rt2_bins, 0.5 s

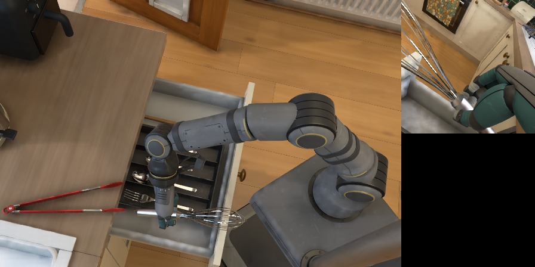R 231 390 170, -17 -16 -97, -69 73 0, 15, tips 12 26 104, 18 52 105, 3 55 105. Camera 32 542 1249, 29 -27 -92, -54 -84 8

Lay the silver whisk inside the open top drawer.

0 125 131 115 126 129 131 255 128 128 128 128 128 128 128 128 128
